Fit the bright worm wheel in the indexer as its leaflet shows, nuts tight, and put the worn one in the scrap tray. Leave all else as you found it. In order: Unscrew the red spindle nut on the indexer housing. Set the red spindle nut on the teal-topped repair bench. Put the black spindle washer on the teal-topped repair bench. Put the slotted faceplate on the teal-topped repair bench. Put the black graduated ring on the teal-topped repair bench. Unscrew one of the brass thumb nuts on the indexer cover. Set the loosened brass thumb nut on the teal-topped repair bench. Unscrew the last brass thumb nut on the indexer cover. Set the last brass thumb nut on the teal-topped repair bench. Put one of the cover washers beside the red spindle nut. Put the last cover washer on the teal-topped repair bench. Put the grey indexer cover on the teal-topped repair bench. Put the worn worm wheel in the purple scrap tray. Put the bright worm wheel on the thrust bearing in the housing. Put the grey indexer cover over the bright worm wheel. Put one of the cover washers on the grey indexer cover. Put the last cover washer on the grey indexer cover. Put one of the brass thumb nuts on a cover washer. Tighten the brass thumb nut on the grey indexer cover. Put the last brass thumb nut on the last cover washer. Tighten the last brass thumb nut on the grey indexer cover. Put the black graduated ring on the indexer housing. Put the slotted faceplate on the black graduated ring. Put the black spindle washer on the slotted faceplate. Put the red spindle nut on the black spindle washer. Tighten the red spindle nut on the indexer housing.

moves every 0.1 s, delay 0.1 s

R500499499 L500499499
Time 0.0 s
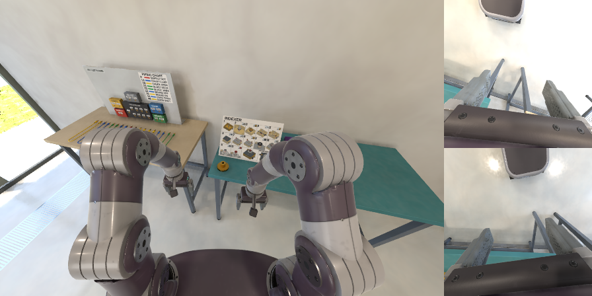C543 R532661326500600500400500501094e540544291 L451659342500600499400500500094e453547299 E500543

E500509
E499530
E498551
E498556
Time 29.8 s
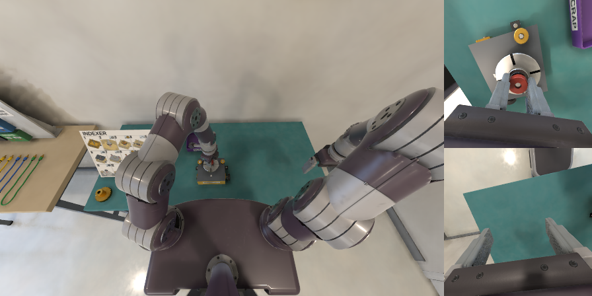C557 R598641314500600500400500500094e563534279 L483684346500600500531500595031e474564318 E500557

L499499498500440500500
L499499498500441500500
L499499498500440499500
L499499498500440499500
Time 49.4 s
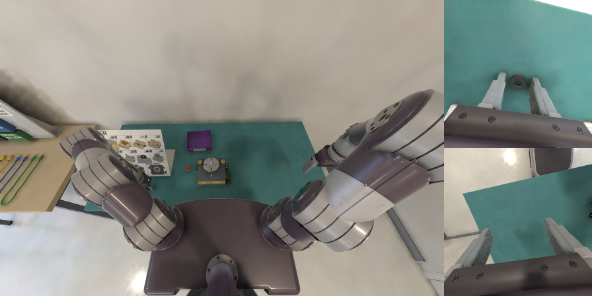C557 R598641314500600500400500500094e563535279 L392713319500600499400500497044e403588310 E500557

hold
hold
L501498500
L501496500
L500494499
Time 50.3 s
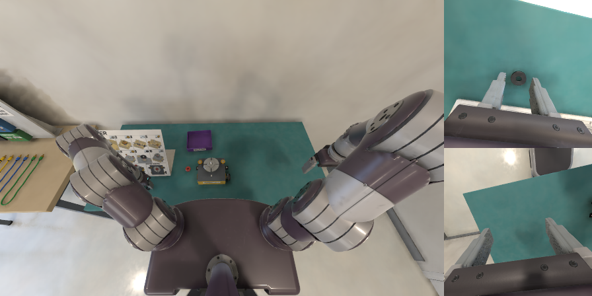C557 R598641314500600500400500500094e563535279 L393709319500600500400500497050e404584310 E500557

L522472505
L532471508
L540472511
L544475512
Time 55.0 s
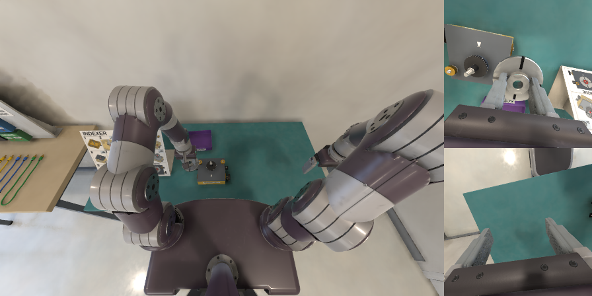C557 R598641314500600500400500500094e563535279 L457675340501600499400501497040e454554312 E500557

L447505486
L447505486
L447506486
L447507486
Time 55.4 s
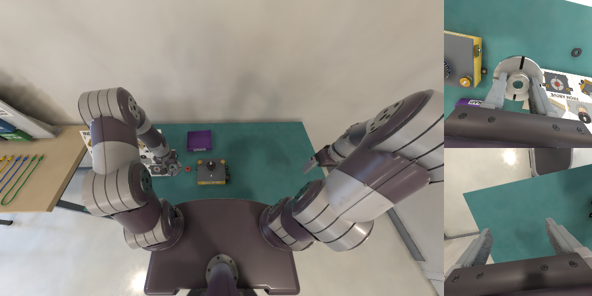C557 R598641314500600500400500500094e563535279 L432678334501600499400501497040e439555311 E500557

L448508487
L448509487
L448510487
L449511487
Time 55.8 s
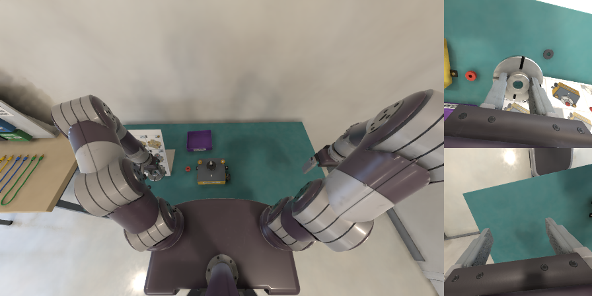C557 R598641314500600500400500500094e563535279 L410682328501600499400501497040e423560308 E500557

L449512487
L449514486
L450517487
L453520488
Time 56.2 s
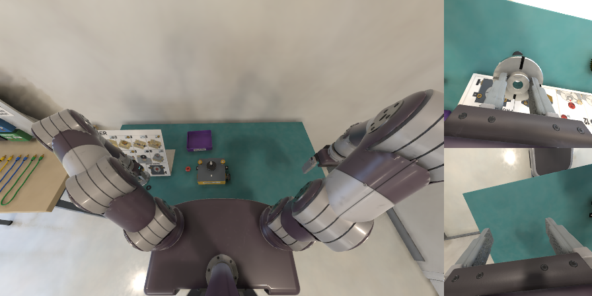C557 R598641314500600500400500500094e564535279 L391688324501600499400501497040e409568305 E500557

L460522490
L469522492
L480520494
L490518496
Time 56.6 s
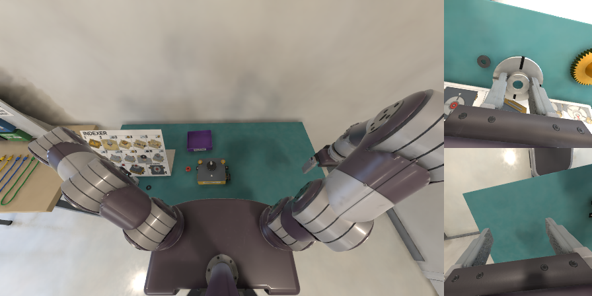C557 R598641314500600500400500500094e564535279 L371700319501600499400501497040e397580302 E500557

L497515498
L500511499
L501508499
L501506499
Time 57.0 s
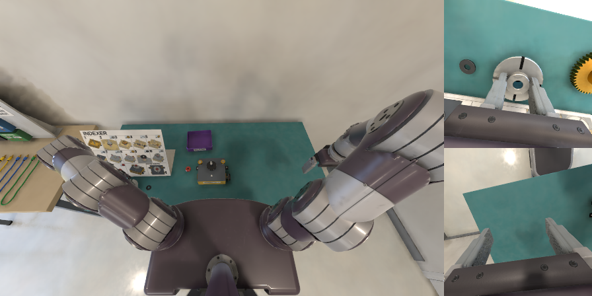C557 R598641314500600500400500500094e564535279 L368707318501600499400501497040e394587302 E500557

L501503500
L501500499
hold
hold
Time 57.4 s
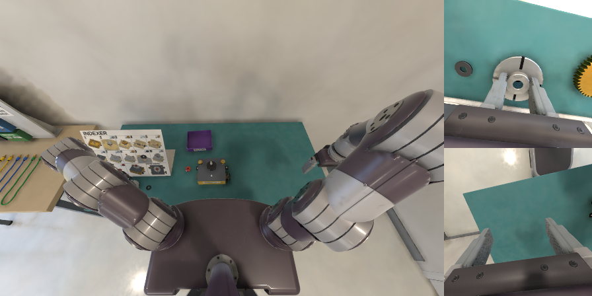C557 R598641314500600500400500500094e564535279 L368710318501600499400501497040e393590303 E500557

hold
L501497499
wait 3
L500499500500500500514
hold
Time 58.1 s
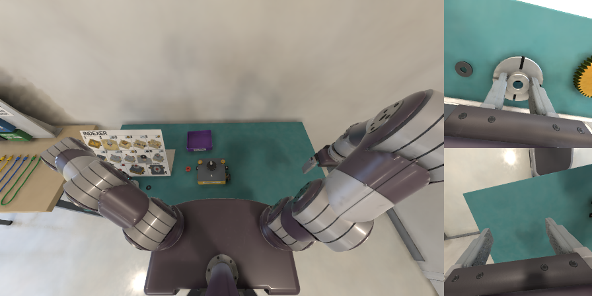C557 R598641314500600500400500500094e564535279 L368710318501600499400501497040e394590303 E500557

L501499499
hold
L501499499
L501498499
L501495499
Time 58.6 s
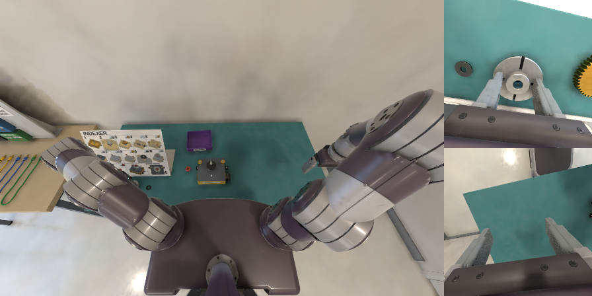C557 R598641314500600500400500500094e564535279 L368710318501600499400501497054e393590303 E500557

L501490499
L503484500
L507478501
L516475502500500501518
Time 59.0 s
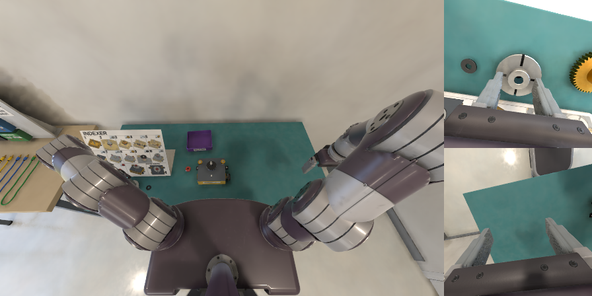C557 R598641314501600500400501500094e564535279 L369705318500600499400500496054e394586302 E500557

L527474505
L536475508
L544476510500500499500
L549479511
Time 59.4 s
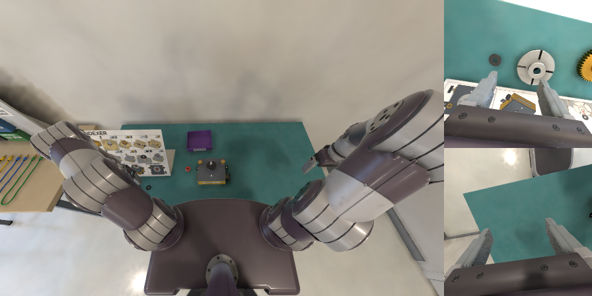C557 R598641314501600500400501500094e563535279 L381694321499600499400499496072e402575304 E500557

L551482511
L551485511
L553486511
L553487512
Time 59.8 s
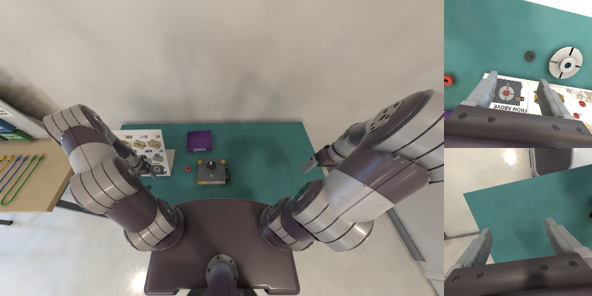C557 R598641314501600500400501500094e563535279 L402687326499600499400499497072e416565308 E500557

L553489512
L553490512
L553491511
L554491511
